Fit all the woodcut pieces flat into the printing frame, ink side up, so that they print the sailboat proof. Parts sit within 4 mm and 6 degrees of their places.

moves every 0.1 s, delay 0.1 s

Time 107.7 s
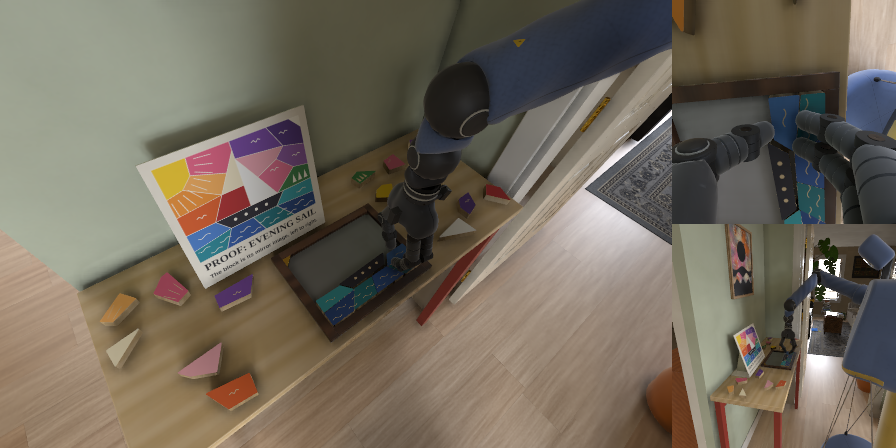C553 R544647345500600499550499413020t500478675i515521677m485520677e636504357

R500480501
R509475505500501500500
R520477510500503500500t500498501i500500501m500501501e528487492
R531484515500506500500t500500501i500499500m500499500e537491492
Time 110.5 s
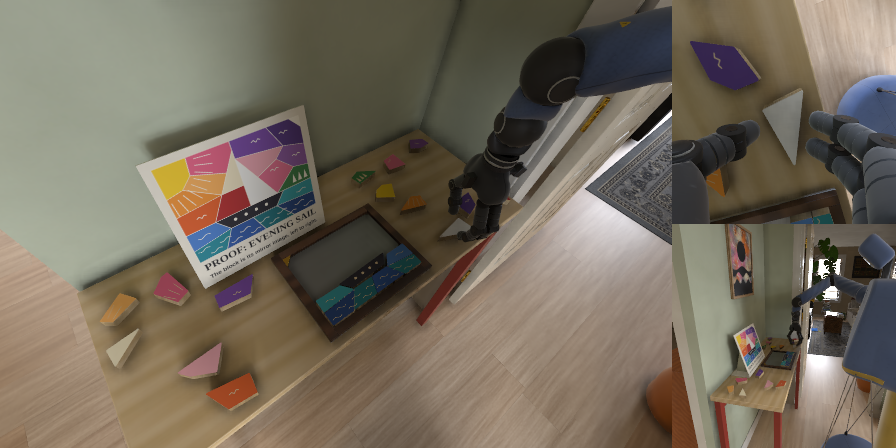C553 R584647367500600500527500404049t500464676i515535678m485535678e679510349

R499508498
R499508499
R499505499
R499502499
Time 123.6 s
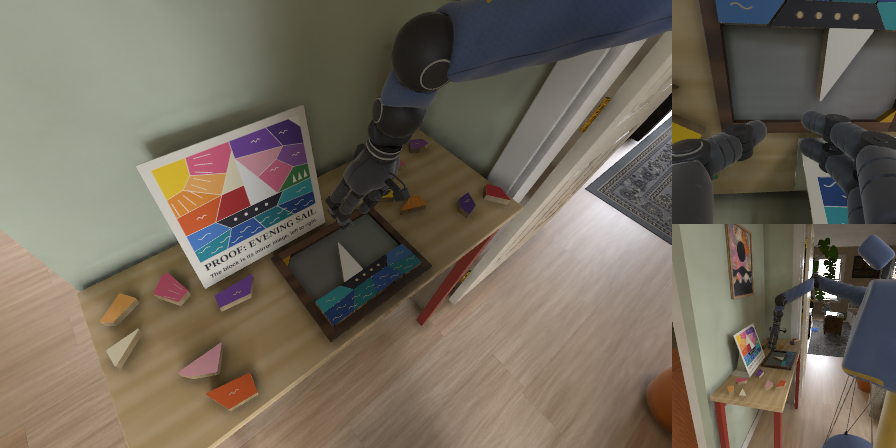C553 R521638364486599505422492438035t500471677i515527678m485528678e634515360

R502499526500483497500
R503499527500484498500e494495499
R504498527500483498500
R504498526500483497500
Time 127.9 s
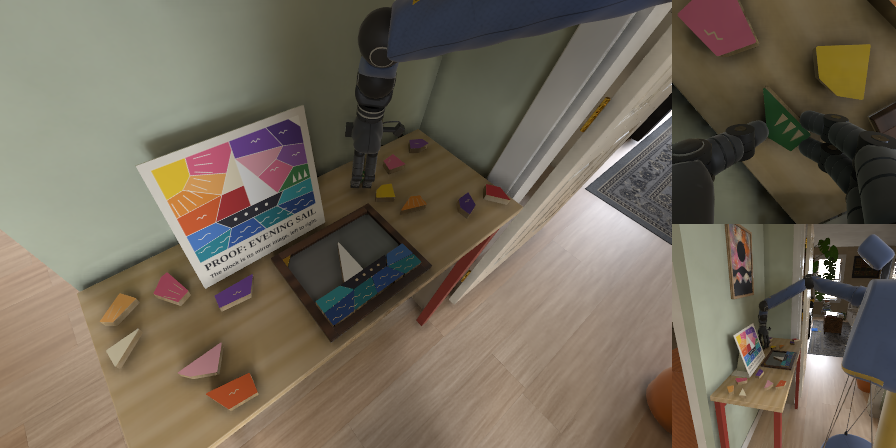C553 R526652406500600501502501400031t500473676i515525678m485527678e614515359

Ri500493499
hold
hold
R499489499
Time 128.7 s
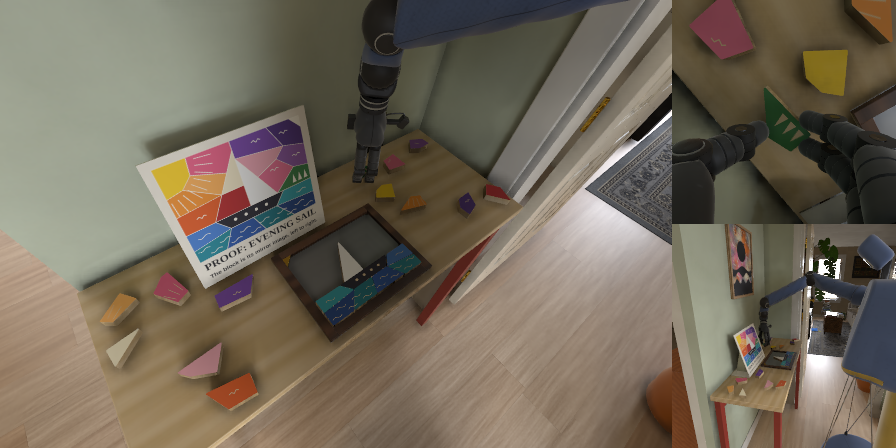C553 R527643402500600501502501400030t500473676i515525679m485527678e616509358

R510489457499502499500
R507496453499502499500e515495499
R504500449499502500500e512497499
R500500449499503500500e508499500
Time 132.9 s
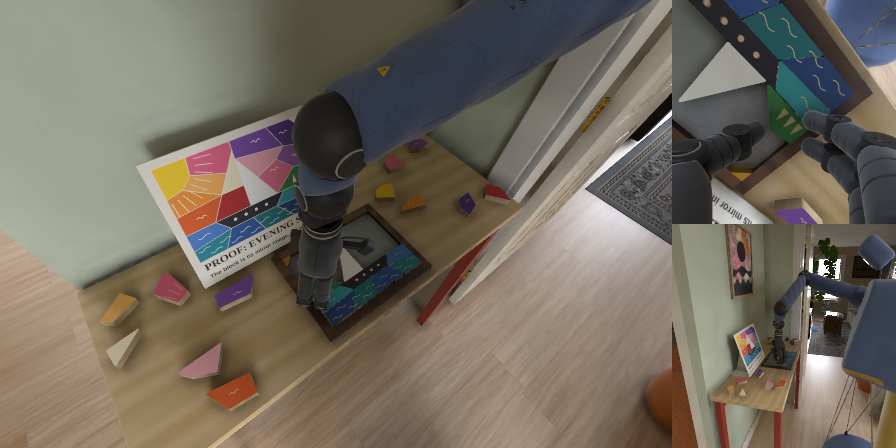C553 R504646323499600500486500401039t500468677i515529678m485531678e595509354

hold
Rt500499500
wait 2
R500490498
R502481499
R513478506501498500500
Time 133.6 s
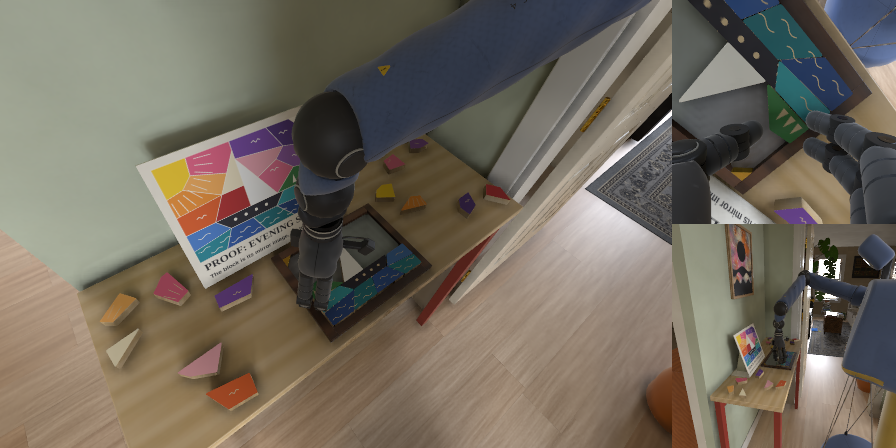C553 R504645323499600500486500401043t500466677i515532678m485532678e595508354

R525481515500495499500
R534487524500494499500e539488503
R536494530500494500500e542492503
R535498532500493500500e541496503
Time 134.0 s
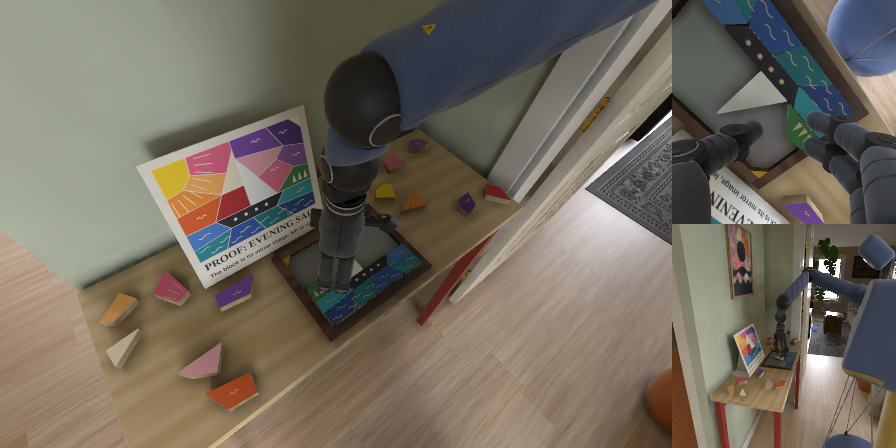C553 R514637330500600501492501400043t500466677i515532678m485532678e607502355

R535498534500492499500e539498502
R533498536500492499500e537498501
R530498537500493500500e534499500
R529498537500493500500e530499500
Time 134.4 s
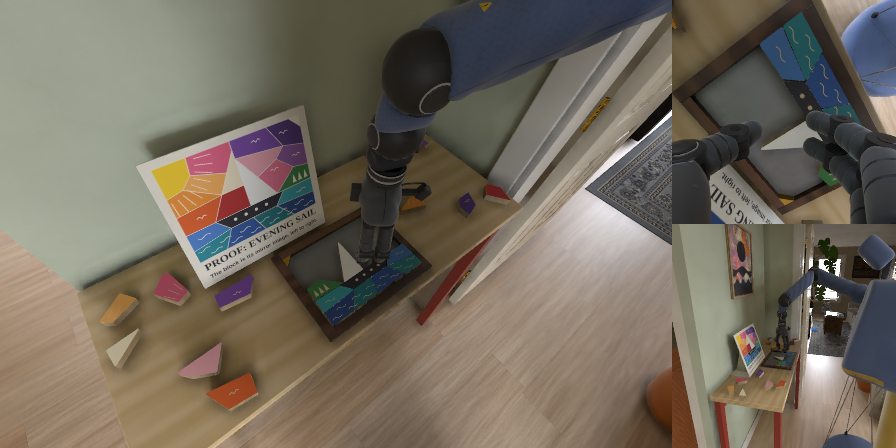C553 R529637345499600500504500400043t500466677i515532678m485532678e625500355

R529498538500492499500e527499499
R525497540501492500500e523500498
R521498540501492500500e518501498
R518497542501492499500e512501499
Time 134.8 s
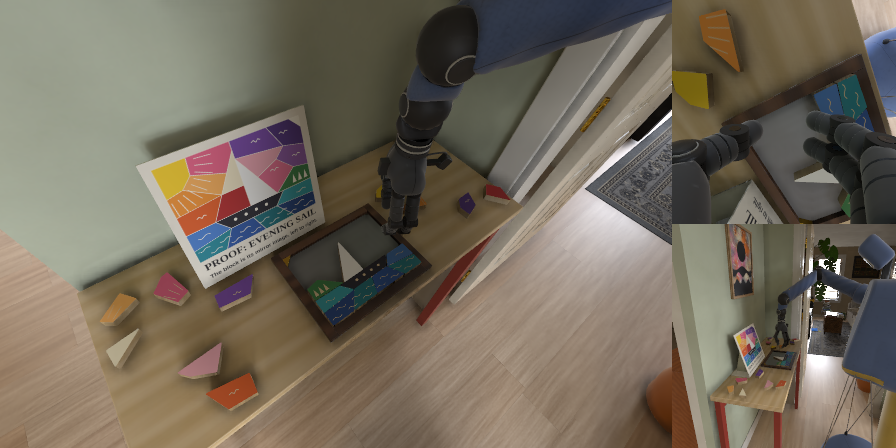C553 R541636363499600499516500401043t500466677i515532678m485532678e638499355

R516498543501492499500e507502500
R514498542501492500500e504501500
R512498542501492500500e502504502
R507498543501492500500e500517506
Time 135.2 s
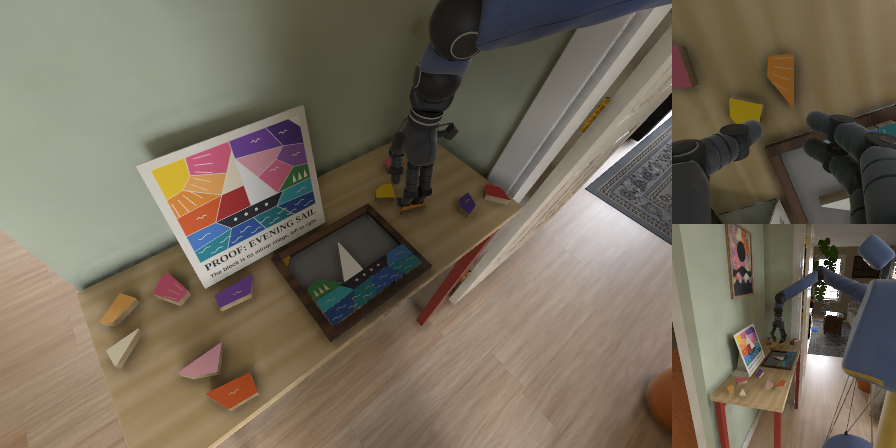C553 R549636383500600499528500404043t500466677i515532678m485532678e642499354

R503500547501492500500e493521508
R502503548501492500500
R501503547501492499500
R499506543501493499500e482524508
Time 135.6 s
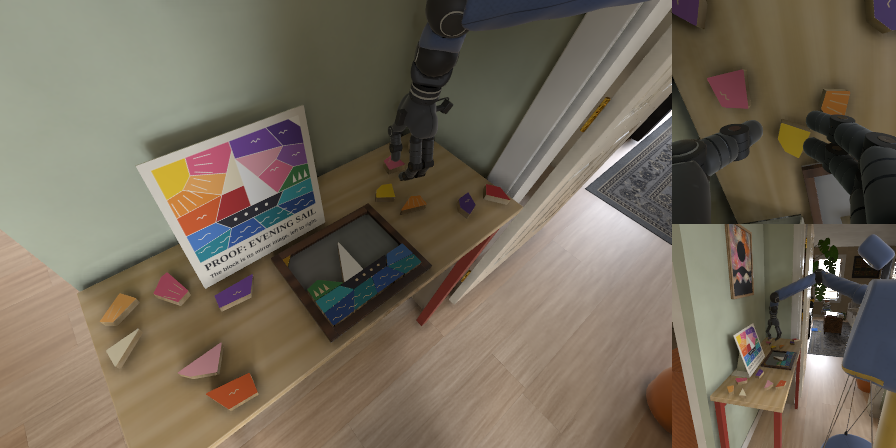C553 R551637404499600499540499408043t500466677i515532678m485532678e639504357

R497509539502494500500e484527509
R498515524
R498515509501499500500
R499509501
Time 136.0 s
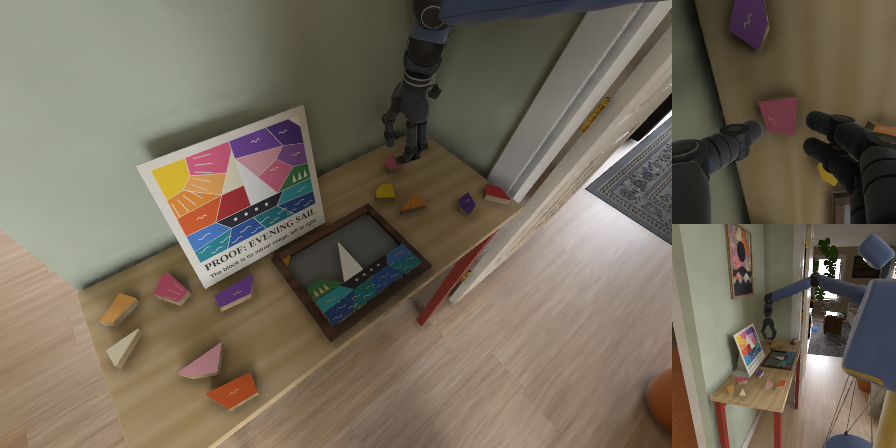C553 R551642421500600499548499412043t500466677i515532678m485532678e631514360

hold
R499499498
hold
hold
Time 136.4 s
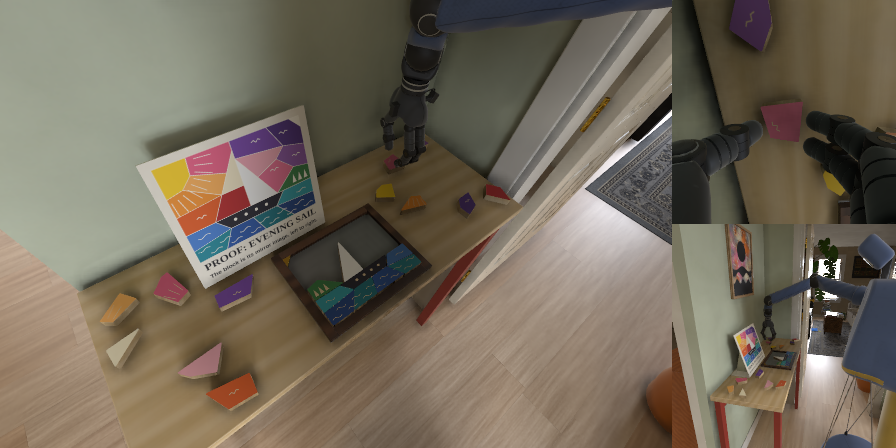C553 R550644421500600499548500412043t500466677i515532678m485532678e631514360

hold
R500501499501499500500t500493500i500507500m500507500
R500504500
R500506500i500506500
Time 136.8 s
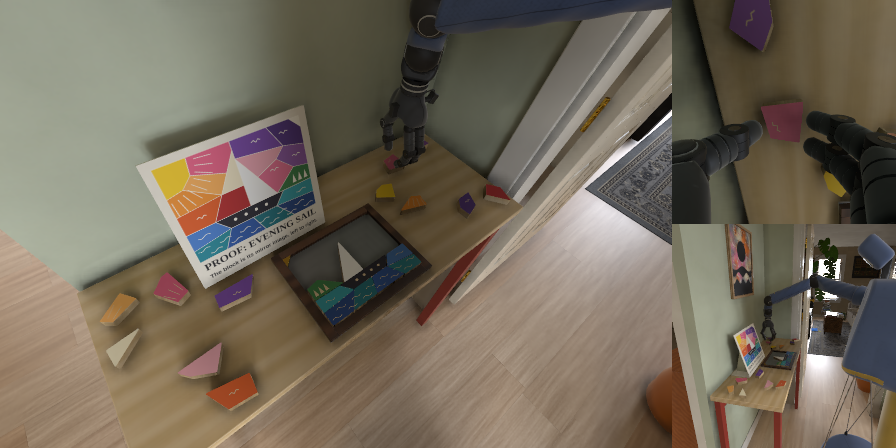C553 R550645421500600500549500413046t500465677i515533678m485533678e632514360

R499508500
R499509499
R500508499
R500507499
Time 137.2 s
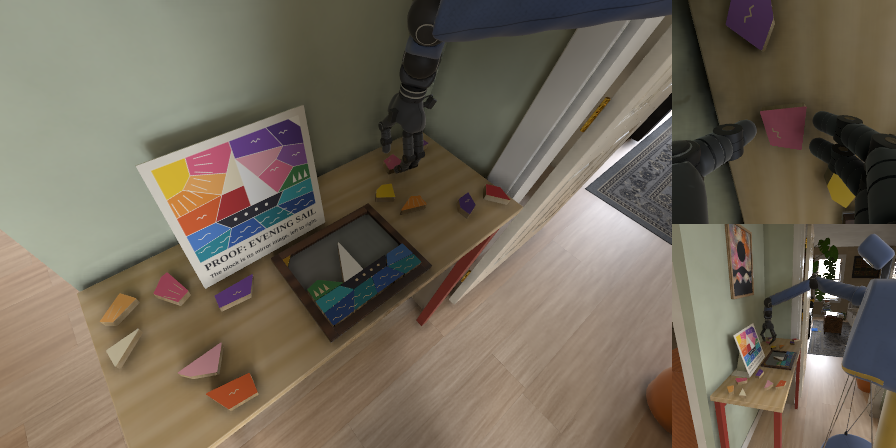C553 R550649422500600500549500413057t500460677i515539678m485539678e631517361

R500505499
hold
hold
hold
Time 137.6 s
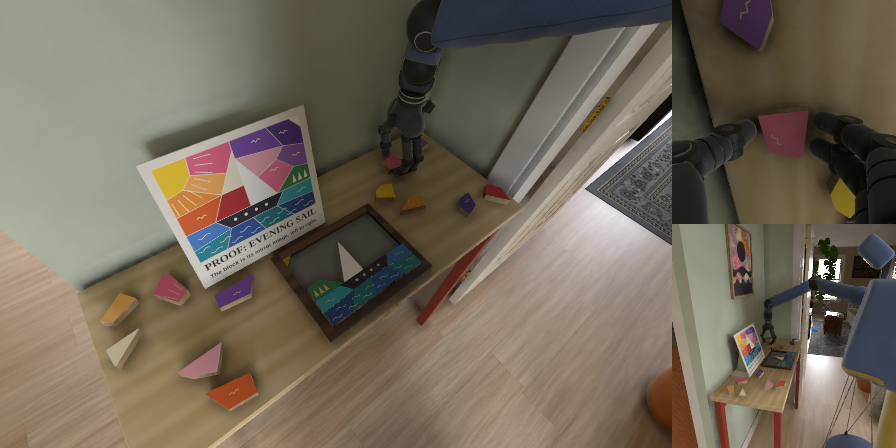C553 R551651422500600500549500413057t500460677i515539678m485539678e631519361

hold
Rt500505500i500495500m500496500
Rm500495500
Rt500505500i500494500m500495500
Rt500505500i500494500m500495500
Rt500506500i500494500m500495500
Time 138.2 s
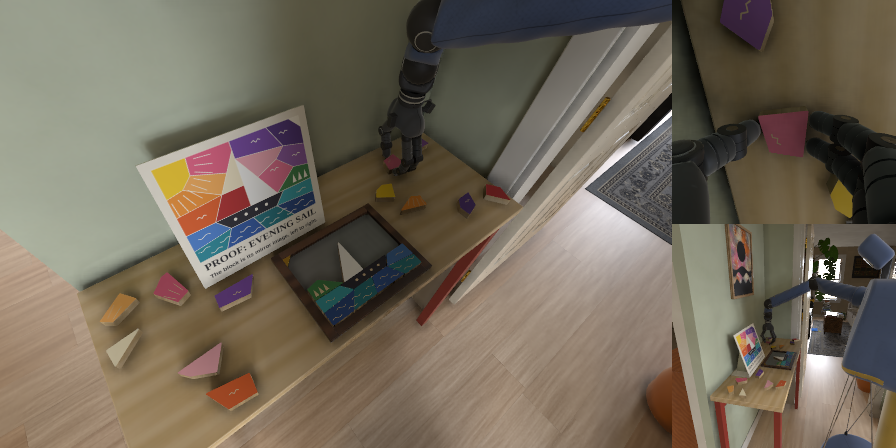C553 R551651422500600500549500413048t500464677i515534678m485535678e631519361

Rt500506500i500494500m500495500
Rt500502499i500498499m500499499
Rt500505498i500496498m500497499
Rt500506498i500495498m500496499
hold
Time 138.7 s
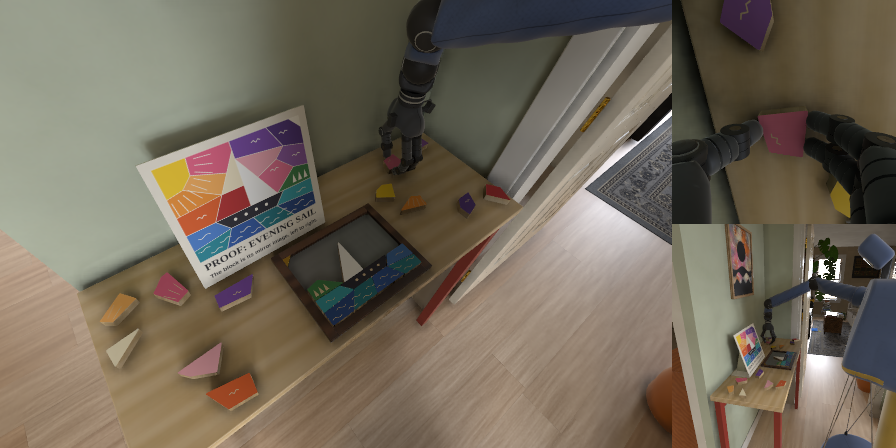C553 R551651422500600500549500413042t500467677i515532678m485532678e631519361

hold
R499489499
R498480497
R498474487500501500500
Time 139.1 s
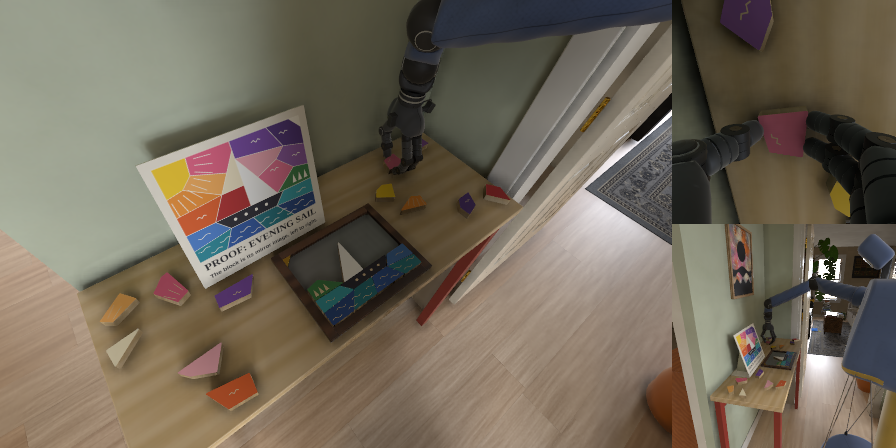C553 R551650422500600500549500413042t500467677i515531678m485532678e631518361

R498473474500503500500
R500479464500506500500
R500488456500507500500e517492496
R496494455499507500500
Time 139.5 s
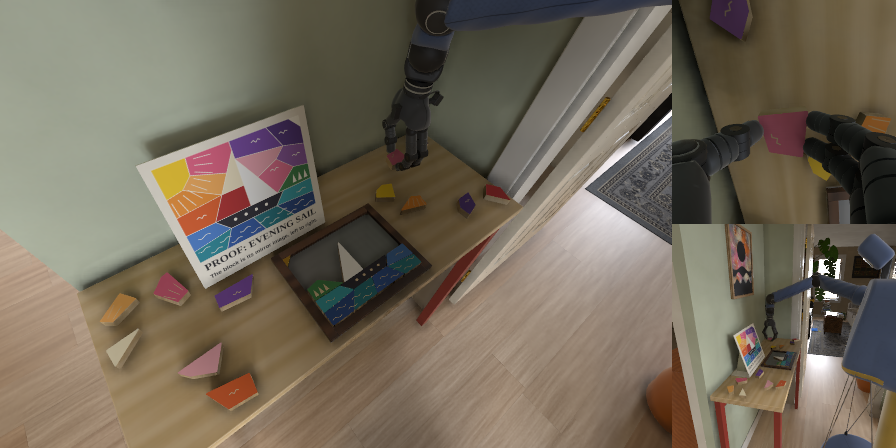C553 R550640412500600501544501410042t500467677i515531678m485532678e638511359

R492498454499507500500
R489499455499507500500
R488499453499508500500
R486498454499508500500e496501501
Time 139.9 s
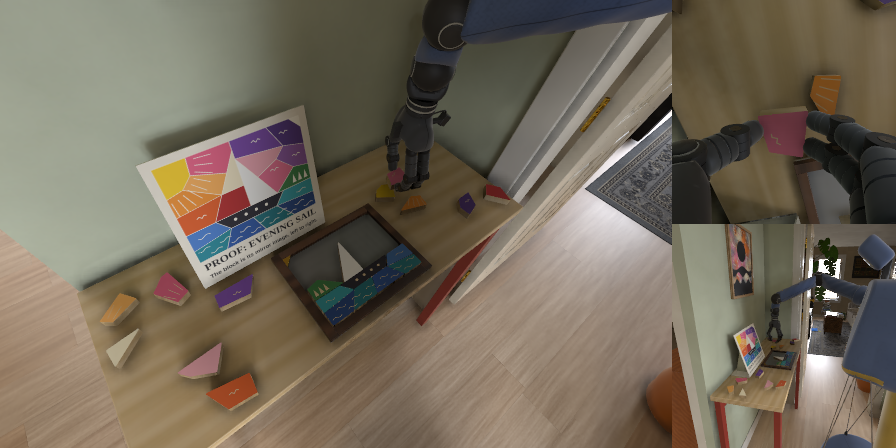C553 R548639392499600501534501406042t500467677i515531678m485532678e643510358

R483499453499507500500
R481500455499507500500
R480502456499508500500
R477501458499508500500
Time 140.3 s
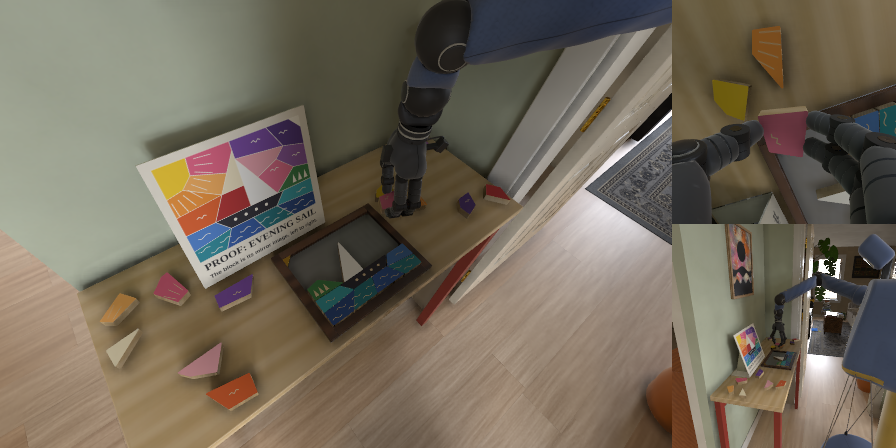C553 R542639372499600501523501403042t500467677i515531678m485532678e641510358

R473499459499507500500e475503502
R471499461499507500500e472501502
R469498462500507500500
R467499463500507500500
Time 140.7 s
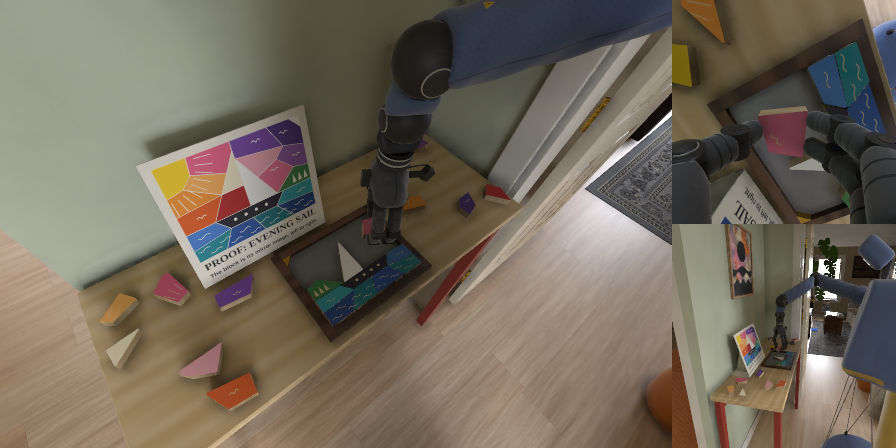C553 R531640354499600501511501401042t500467677i515531678m485532678e630511359

R467501465499507500500
R465502467499506500500
R468504471500506500500e465507498
R477507480500504501500e475508498
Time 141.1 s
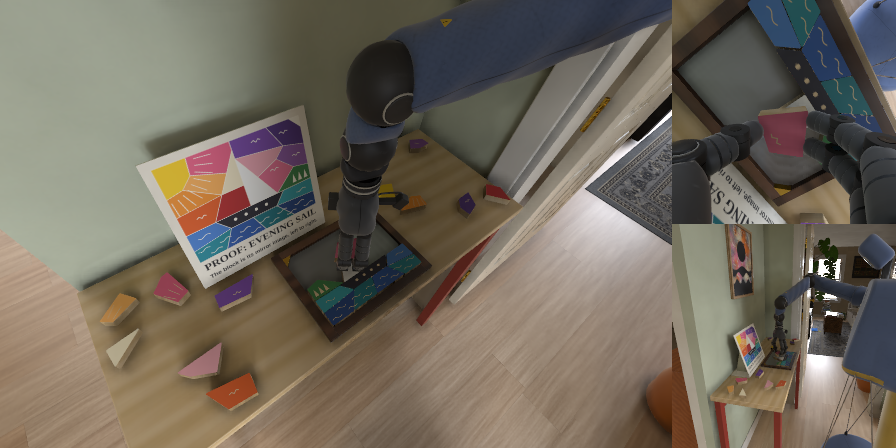C553 R516640339500600501501501400042t500467677i515531678m485531678e614514359

R487509489500502501500
R495506495
hold
R499499499
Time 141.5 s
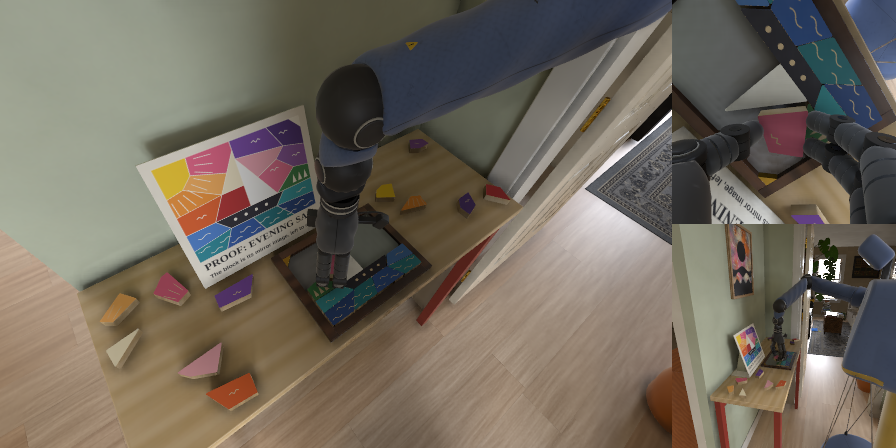C553 R510644333499600501496501400042t500467677i515531678m485531678e606516358

hold
R499499499
R499500499t500504499i500497499m500497499
R499502500m500498499
R499503500
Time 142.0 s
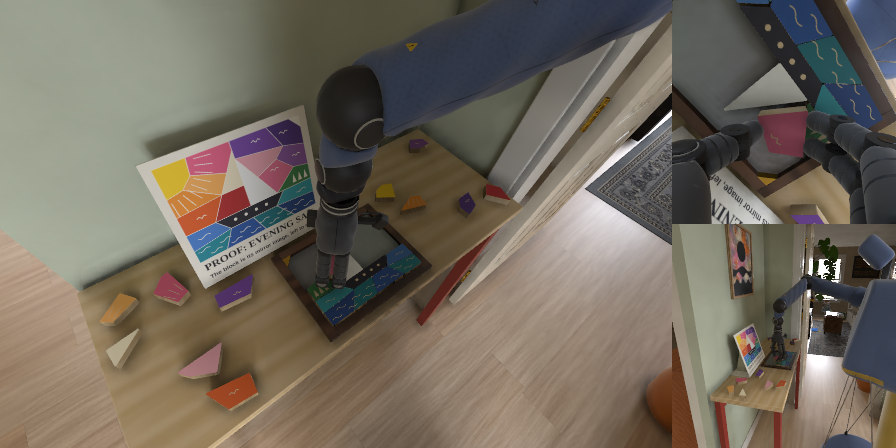C553 R509644333499600501497501400042t500467677i515531678m485531678e606516359

R499504500501500500500t500503499i500497500
R499503499m500498500
R499502499
R500500498
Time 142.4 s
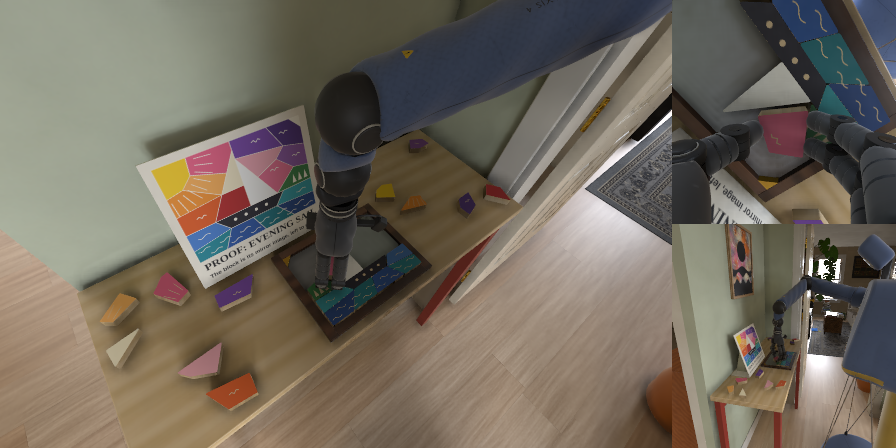C553 R509646334499600501497501400042t500467676i515532678m485532678e606518359

R501499497
R502499497
hold
R500499498
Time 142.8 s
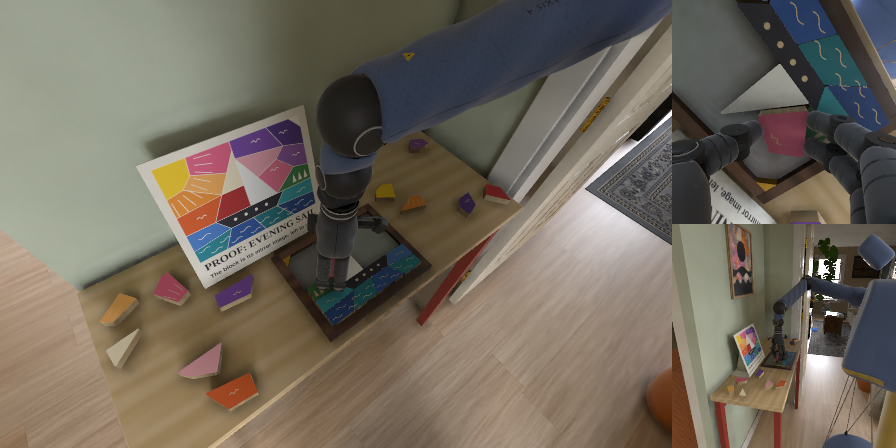C553 R510646333499600501497501400042t500467676i515532678m485532678e606518359

R500499497
hold
R500499499
hold
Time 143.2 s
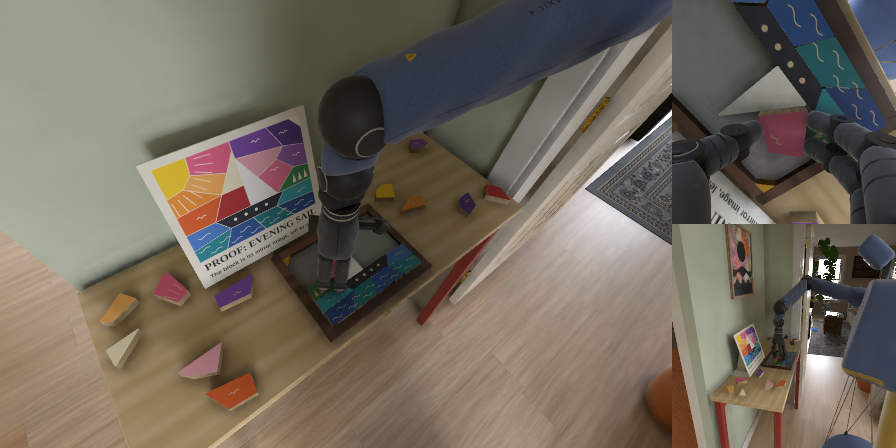C553 R510646333499600501497501400042t500467676i515532678m485532678e606518359

hold
Rt500502500i500498500
Rt500501500i500499500m500499500
Rt500499500i500501500m500501500
Rt500498500i500502500m500503500
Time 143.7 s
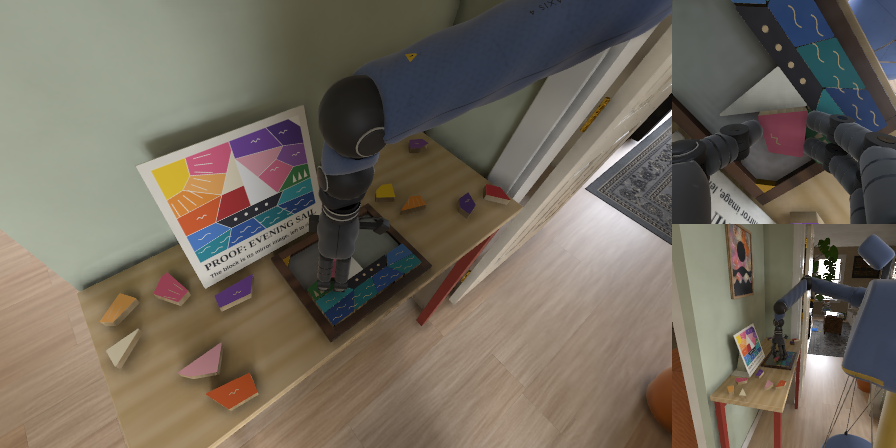C553 R510646333499600501496501400043t500466677i515532679m485532678e606518359

Rt500497500i500504500m500504500
Rt500496500i500505500m500504500
hold
Ri500504500
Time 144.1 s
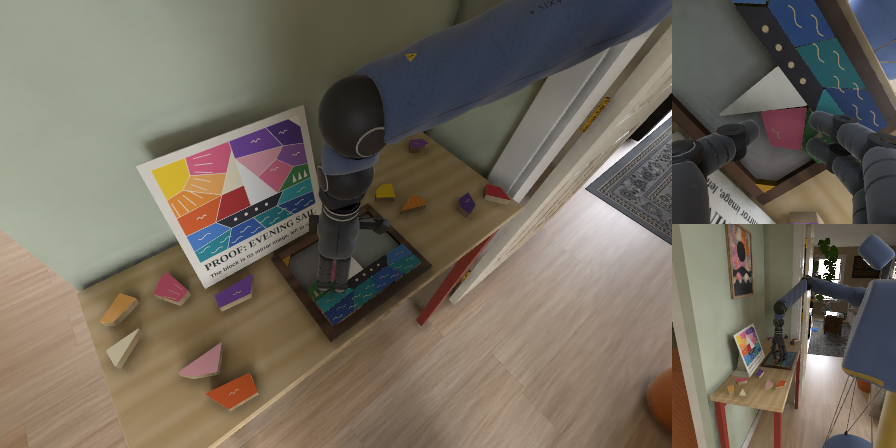C553 R510646333499600501497501400051t500462677i515536678m485536678e606518359

hold
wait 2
R499490499
R501481500
R511477506500501500500i500499500
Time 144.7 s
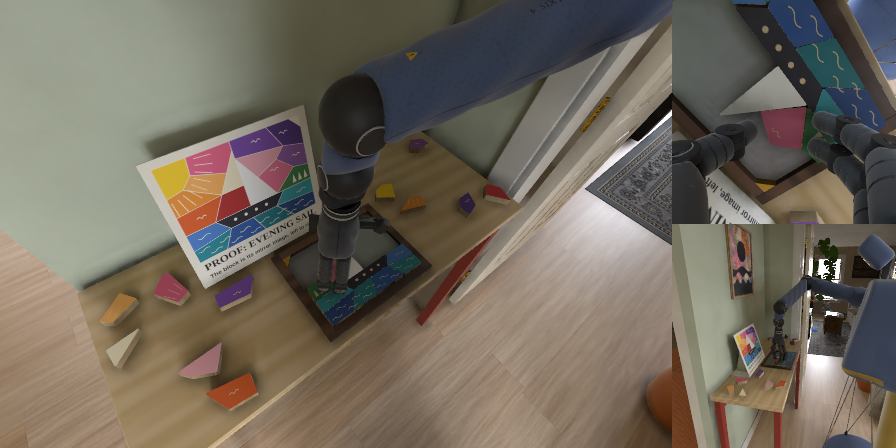C553 R510645333499600501497501400054t500461677i515538678m485537678e607517359

R523480513500501499500e528486500
R533486520500502499500e535488500
R538492523500502498500
R540497522500502498500
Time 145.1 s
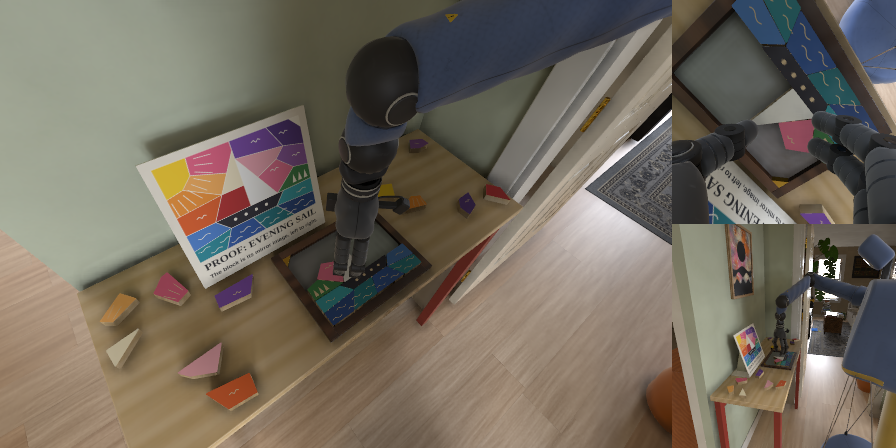C553 R519637339499600502495502400053t500461677i515538678m485537678e618511358

R539499522500503498500
R539500522500503498500e537500499
R539500522500502498500e536499497
R539499521500502498500e536500496
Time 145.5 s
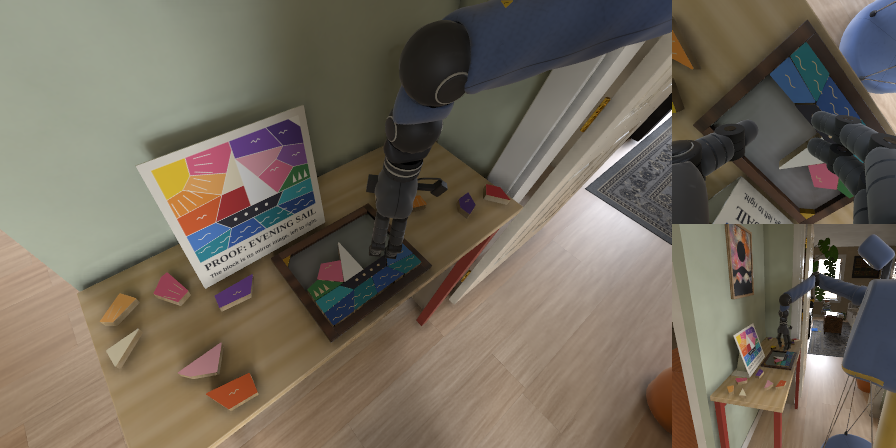C553 R537637349501600501491501400053t500461677i515538678m485537678e635510359

R539499521500502498500e536501496
R540497521501502498500e536499495
R541496521501503498500e536499493
R539497521500503498500e533500492
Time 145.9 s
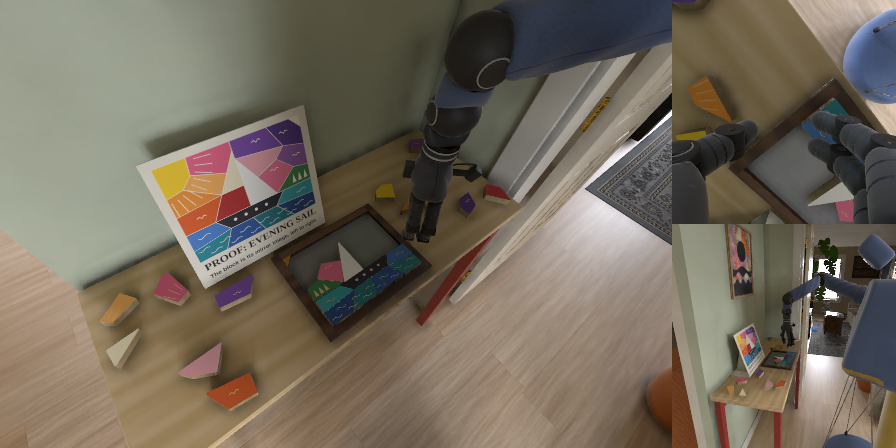C553 R555636360503600501488502401053t500461677i515538678m485537678e652509357

R538497523500502498500e531501492
R538498522500502498500e530501492
R538499520500502498500
R538498521501502498500
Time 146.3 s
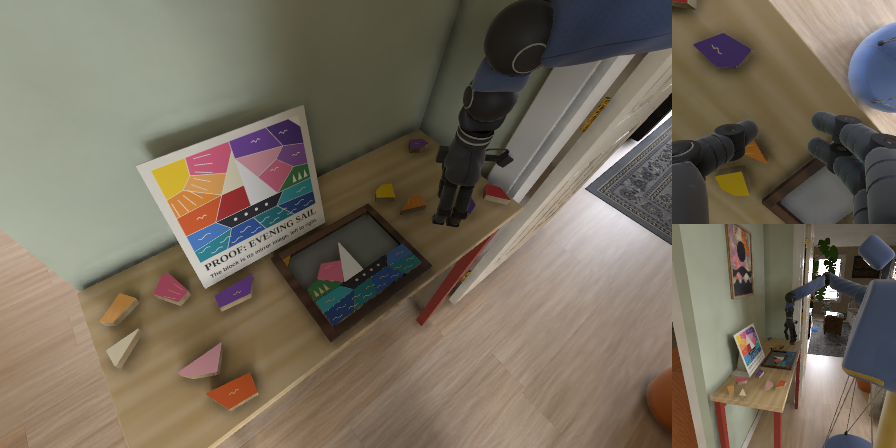C553 R573636370506600501484501401053t500461677i515538678m485537678e667509353

R539498522501503498500
R538498521500503498500e524501491
R538499521500502498500e522501491
R539500521500502498500e522503491
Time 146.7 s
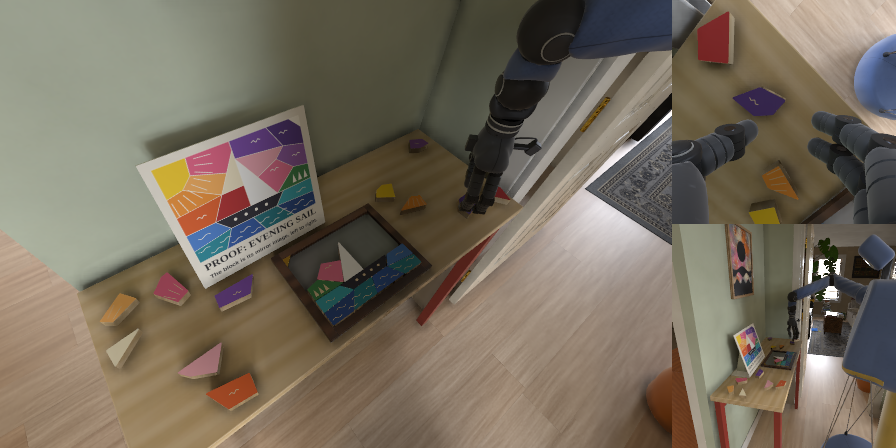C553 R590636380508600500480502402053t500461677i515538678m485537678e679510349

R539502522501503498500e521506492
R538506522501503498500e518507494
R532510520
R519514511
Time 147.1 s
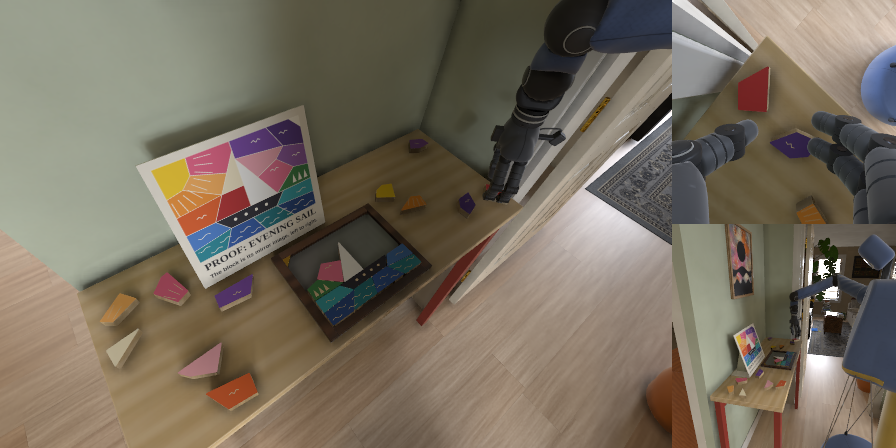C553 R609638392510600500477502403053t500461677i515538678m485537678e690512345

R508516502
R501510499
hold
hold
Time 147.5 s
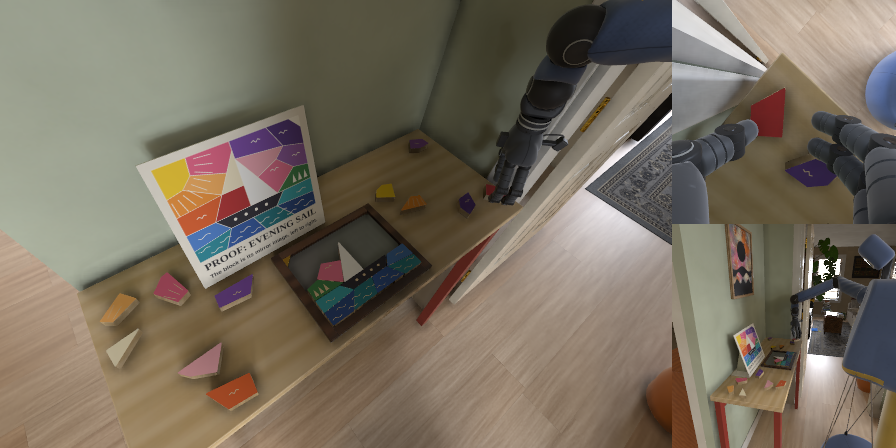C553 R613644394510599500477502403053t500461677i515538678m485537678e691515345

R499498498500501499500
hold
R499499499500500500500
hold
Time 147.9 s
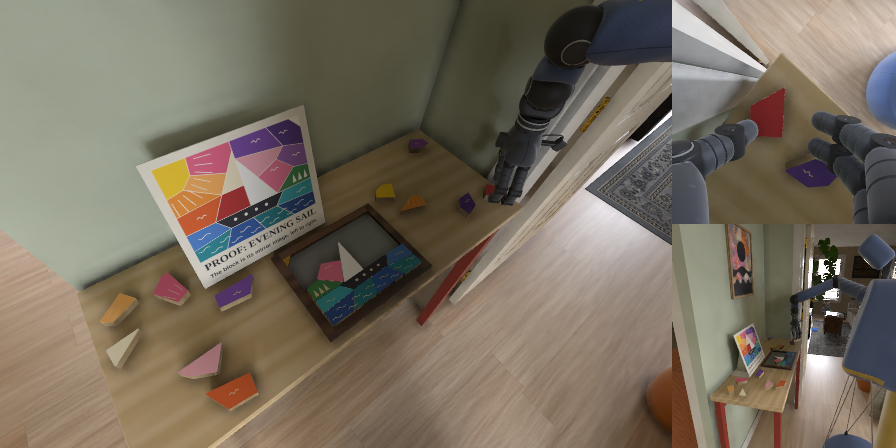C553 R613644394511599500476502403053t500461677i515538678m485537678e690515345

Rt500494500i500497500m500497500
Rt500494501i500498501m500498501
Rt500494501i500498501
Rt500494501i500498501m500498501
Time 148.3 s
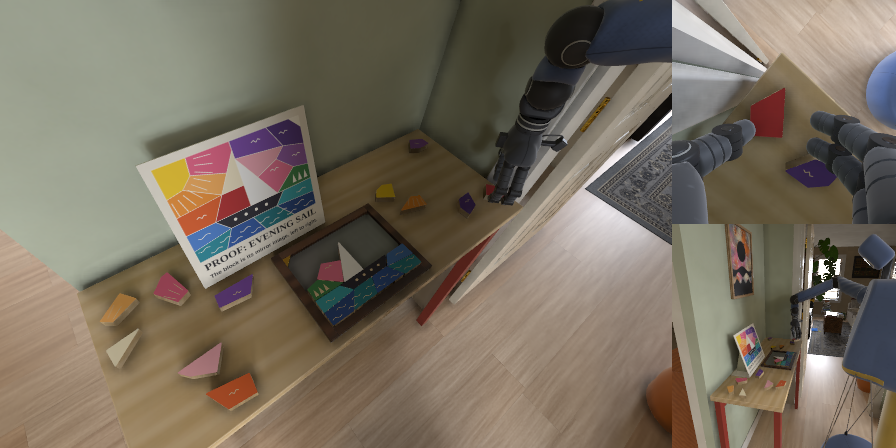C553 R613644394511599500476502403056t500457677i515536679m485535678e690515345

Rt500495500i500497500
Rt500496499i500497500m500497500
Rt500496499i500497500m500497500
Rt500496500i500497500m500497500
